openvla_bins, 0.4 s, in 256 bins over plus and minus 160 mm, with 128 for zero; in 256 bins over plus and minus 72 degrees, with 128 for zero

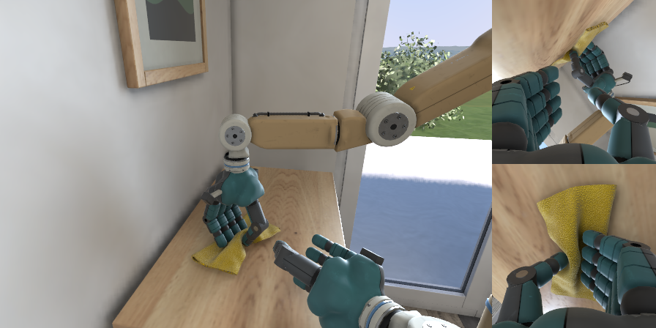R -15 178 730, 3 94 34, -80 -18 57, 23, tips 0 -23 178, 43 25 182, 14 25 182, -14 25 182, -43 25 182. L 101 178 546, -40 -14 91, -80 -43 -42, 49, tips 0 39 180, 43 -36 184, 14 -36 184, -14 -36 184, -43 -36 184. Camera 1423, 0 -93 -38

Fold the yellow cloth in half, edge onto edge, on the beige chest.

128 128 128 128 128 128 54 128 122 129 128 132 129 128 132 129 128 132 129 128 132 129 128 128 128 128 128 128 81 128 128 128 128 128 128 128 128 128 128 128 128 128 128 128
